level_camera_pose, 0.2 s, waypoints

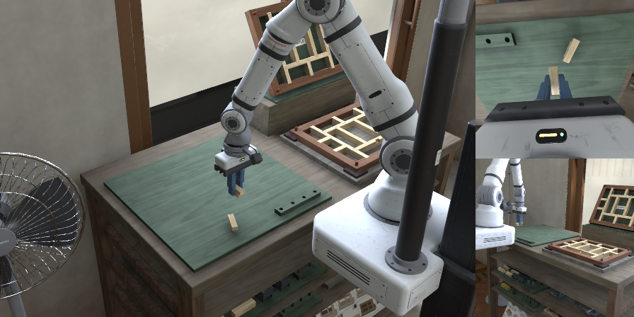R 6 896 1232, -1 100 0, -76 -1 -65, 15. Camera 996, 1 54 84, 100 -1 0
R502724558499600500424499435015

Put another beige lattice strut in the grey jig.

R533724580500600500423500436000
